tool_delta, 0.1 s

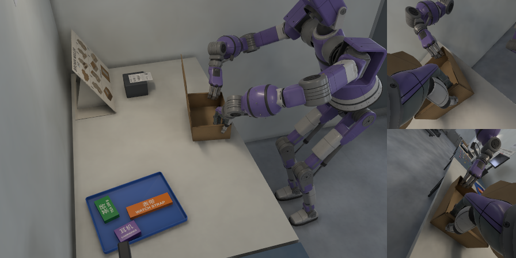R 97 1003 1451, -18 98 -2, 8 0 -100, 8, tips 15 37 125, 21 59 126, 4 60 126, -13 60 122. L 122 1004 1207, -17 98 -2, 14 0 -99, 9, tips 16 -33 124, 21 -57 126, 4 -59 125, -13 -58 122. Base. Camera 1063, 0 64 77, 100 0 0

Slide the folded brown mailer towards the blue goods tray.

R500499501500500500492t502517493i499488496m500493497r500496499 L500501500500500500494t499495500i500500499m500504500r500500499 B500500500
